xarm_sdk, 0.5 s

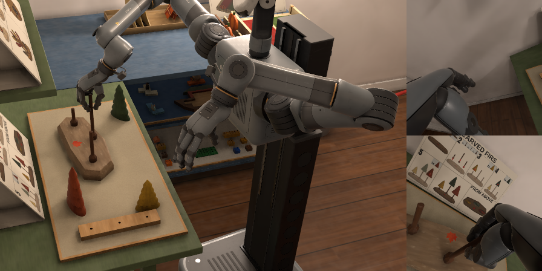R 489 -307 182, 0 1 -100, 97 -25 0, 6, tips 17 32 123, 24 56 125, 6 54 125, -13 40 67. L 416 314 417, 0 0 -100, -96 -28 0, 96, tips 17 13 122, 29 -106 123, 6 -107 125, -18 -107 121. Camera 964 1304 1297, -40 -70 -59, -89 46 5
right.set_servo_cartesian([488.6, -307.1, 181.5, -180.0, -0.6, 75.6])
right.set_gripper_position(57)
right.move_thumb(17.0, 32.1, 123.4)
right.move_index(24.3, 56.4, 125.0)
right.move_middle(5.6, 53.7, 124.8)
right.move_ring(-13.1, 40.4, 66.7)
left.set_servo_cartesian([416.4, 314.4, 417.1, -179.9, 0.2, -73.7])
left.set_gripper_position(850)
left.move_thumb(16.9, 12.6, 122.0)
left.move_index(29.1, -106.0, 123.5)
left.move_middle(5.6, -106.9, 124.6)
left.move_ring(-18.0, -107.0, 121.0)

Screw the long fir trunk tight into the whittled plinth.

right.set_servo_cartesian([488.8, -307.9, 180.8, -179.8, -0.5, 24.6])
right.set_gripper_position(0)
right.move_thumb(18.8, 53.2, 116.0)
right.move_index(23.2, 41.4, 120.1)
right.move_middle(5.6, 46.1, 120.3)
right.move_ring(-13.2, 40.4, 61.2)
left.set_servo_cartesian([415.9, 314.4, 417.3, -179.9, 0.1, -73.8])
